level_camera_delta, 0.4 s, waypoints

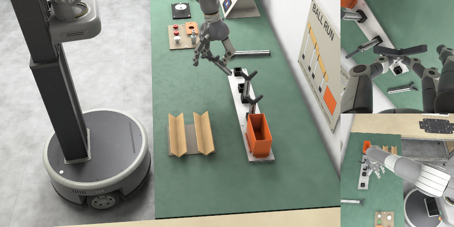R 151 898 1207, 18 98 -13, -82 22 53, 13, tips 0 -19 175, 30 94 176, 0 18 177, -30 94 176. Camera 1068, -3 70 72, 100 5 0

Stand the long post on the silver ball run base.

R574497509466472526487t500520491i500500500m500468484r500500500
